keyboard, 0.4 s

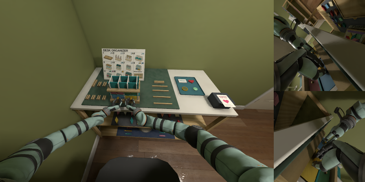R -50 570 446, 2 0 100, -100 0 2, 11, tips 13 25 104, 17 47 105, 3 50 105. L -152 574 452, 9 -6 99, -100 0 9, 8, tips 13 -29 103, 17 -46 104, 3 -52 105. Base. Camera 1430, 0 73 69, 100 0 0

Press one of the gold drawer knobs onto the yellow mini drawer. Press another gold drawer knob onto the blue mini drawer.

R> x11 L> w3 x8
